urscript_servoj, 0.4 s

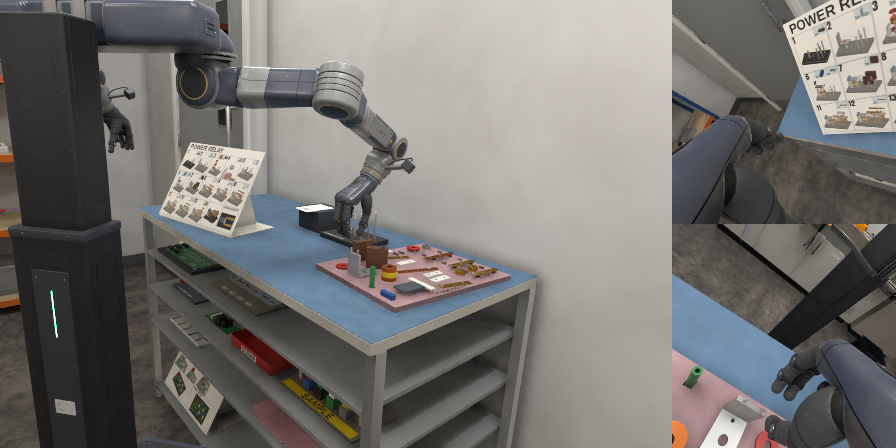R joints 96 87 -114 73 108 -101 -160, 200 -530 125, 0 0 -100, -70 71 0, 22, tips 15 28 124, 24 65 125, 6 66 125, -10 40 66, -21 40 59. L joints 7 34 7 118 1 -115 -8, 463 269 266, 0 0 -100, -99 -10 0, 96, tips 15 12 123, 21 -106 124, 4 -106 125, -13 -107 122, -28 -104 102. Torso joints 699. Base. Camera -900 -672 428, 95 16 -25, 18 -98 4
servoj([1.6793, 1.5258, -1.9842, 1.2720, 1.8802, -1.7702, -2.7883]) # right
rq_move(196) # right
set_thumb([0.015, 0.028, 0.124]) # right
set_index([0.024, 0.065, 0.125]) # right
set_middle([0.006, 0.066, 0.125]) # right
set_ring([-0.010, 0.040, 0.066]) # right
set_little([-0.021, 0.040, 0.059]) # right
servoj([0.1265, 0.5987, 0.1264, 2.0596, 0.0243, -2.0154, -0.1345]) # left
rq_move(0) # left
set_thumb([0.015, 0.012, 0.123]) # left
set_index([0.021, -0.106, 0.124]) # left
set_middle([0.004, -0.106, 0.125]) # left
set_ring([-0.013, -0.107, 0.122]) # left
set_little([-0.028, -0.104, 0.102]) # left
set_torso([0.699])
set_base([0.000, 0.000, 0.0000])

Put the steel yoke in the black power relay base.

servoj([1.6722, 1.4333, -2.0425, 1.1856, 1.8138, -1.7014, -2.8498]) # right
set_ring([-0.010, 0.040, 0.065]) # right
set_little([-0.022, 0.039, 0.059]) # right
servoj([0.1261, 0.5902, 0.1273, 2.0598, 0.0252, -2.0069, -0.1344]) # left
set_torso([0.701])
set_base([0.000, 0.000, 0.0005])
